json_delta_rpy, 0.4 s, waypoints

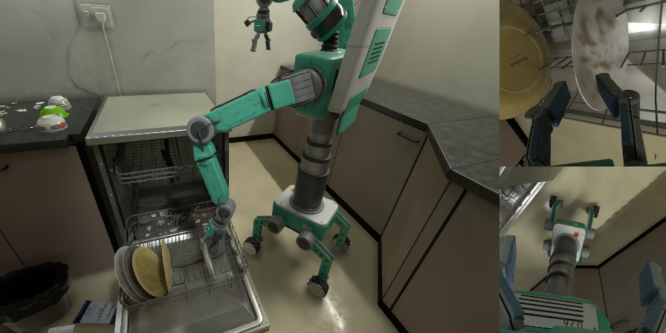R 400 -34 964, 0 0 -100, 0 -100 0, 116. L 209 584 233, 22 33 -92, -51 -76 -40, 32. Base. Camera -344 1086 1103, 49 -70 -52, -81 -59 5

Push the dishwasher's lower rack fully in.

{"right": {"position": {"x": -0.2, "y": -0.1, "z": 0.1}, "rotation": {"roll": 0.1, "pitch": 0.0, "yaw": 0.0}}, "left": {"position": {"x": -69.7, "y": 31.7, "z": 11.9}, "rotation": {"roll": -0.6, "pitch": 0.0, "yaw": 0.0}}, "base": {"forward": 0.0, "left": 0.2, "turn_left": 0.0}}
